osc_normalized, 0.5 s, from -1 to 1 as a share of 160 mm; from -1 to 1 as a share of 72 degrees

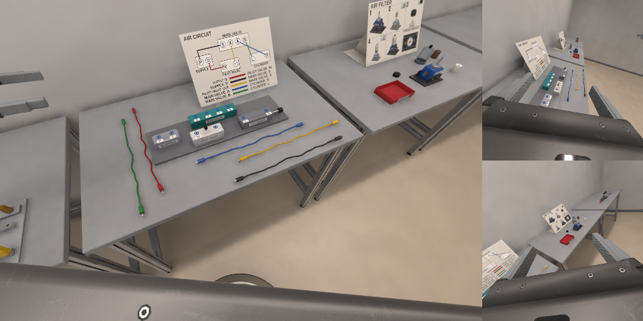R 422 -534 503, 94 -29 -21, -30 -95 -5, 110. L 487 492 373, 60 -77 -19, -79 -62 1, 110. Base. Head 5 54. Camera 123 6 657, 58 5 -81, 8 -100 0

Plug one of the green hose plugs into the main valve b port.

[0.000, 0.000, 0.000, 0.000, 0.000, 0.000, -1.00, 0.072, -0.191, -0.205, -0.054, 0.168, -0.009, -0.23, 0.000, 0.000, 0.000, 0.000, 0.000]
